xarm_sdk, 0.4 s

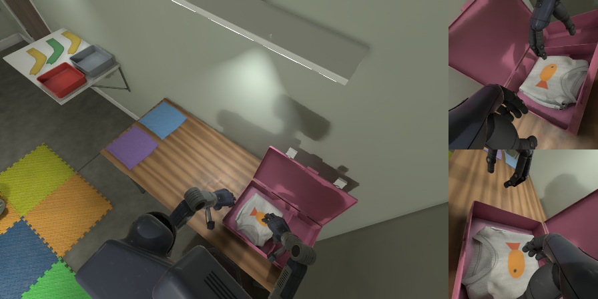R 397 -81 124, 3 4 -100, 52 85 4, 90, tips 15 -6 124, 21 99 125, 4 99 126, -13 99 121, -28 98 106. L 353 145 158, 4 0 -100, -82 57 -3, 38, tips 15 -20 124, 21 -73 126, 4 -73 125, -13 -74 122, -27 -76 110. Base. Camera 105 31 1161, 42 25 -87, 59 -80 6
right.set_servo_cartesian([397.4, -81.4, 123.9, 177.5, 0.2, 148.5])
right.set_gripper_position(797)
right.move_thumb(15.0, -6.0, 124.4)
right.move_index(21.1, 99.2, 125.3)
right.move_middle(3.9, 98.8, 125.6)
right.move_ring(-12.9, 99.2, 121.4)
right.move_little(-27.7, 97.7, 105.8)
left.set_servo_cartesian([352.5, 144.8, 158.3, -178.4, 1.2, -124.8])
left.set_gripper_position(339)
left.move_thumb(15.4, -20.0, 124.4)
left.move_index(20.6, -73.1, 125.8)
left.move_middle(4.3, -73.4, 125.4)
left.move_ring(-12.9, -74.1, 121.9)
left.move_little(-27.4, -76.0, 109.6)
base.move(0.0, 0.0, 0.0)

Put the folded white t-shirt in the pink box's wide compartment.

right.set_servo_cartesian([420.7, -74.8, 99.1, 177.1, 0.0, 162.6])
right.set_gripper_position(796)
right.move_thumb(15.1, -5.9, 124.4)
right.move_index(21.0, 98.7, 125.2)
right.move_middle(4.0, 99.0, 125.6)
right.move_ring(-12.9, 98.8, 121.2)
right.move_little(-27.3, 99.6, 105.0)
left.set_servo_cartesian([352.6, 144.6, 158.3, -178.4, 1.2, -124.8])
left.set_gripper_position(340)
left.move_index(20.7, -72.7, 125.4)
left.move_middle(4.0, -73.7, 125.2)
left.move_ring(-12.9, -73.7, 121.6)
left.move_little(-27.3, -75.7, 109.5)
base.move(-0.1, 0.2, 0.0)
